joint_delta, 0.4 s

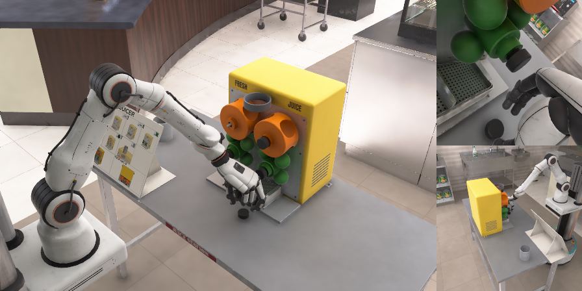R joints 9 30 110 -72 41 98, 632 -191 71, -1 0 -100, 40 -91 0, 57, tips 21 28 176, 34 106 178, 9 106 178, -14 57 94, -30 55 84. Torso joints 505. Base. Camera -298 -970 1135, 60 58 -56, 69 -72 -1

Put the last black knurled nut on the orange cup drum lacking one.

R501503499498498503501t500500500i500501500m500500500r500500500l500500500 B500500500
